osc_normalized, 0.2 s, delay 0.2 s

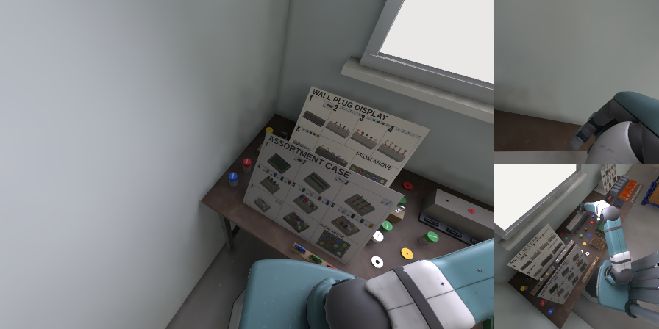R 431 -646 106, 8 -15 -99, 47 -87 17, 17, tips 15 24 125, 16 69 126, 6 44 74. Base. Camera 11 188 789, 56 12 -82, 21 -98 0

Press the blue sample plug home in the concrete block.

[-0.001, 0.000, 0.002, 0.000, 0.000, 0.000, 0.63, 0.000, 0.000, 0.000, 0.000, 0.000, 0.000, 0.000, 0.000, 0.000, 0.000, 0.000, 0.000]
